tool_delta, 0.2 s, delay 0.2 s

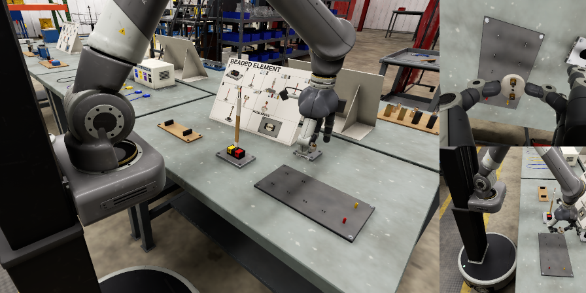R 260 359 636, 1 100 0, 54 -1 84, 37, tips 0 -31 158, 30 101 174, 0 29 160, -30 96 176. Camera 504, 1 50 87, 100 -2 0

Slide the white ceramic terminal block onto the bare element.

R545503461501501508485t500503498i500500500m500494498r500500500
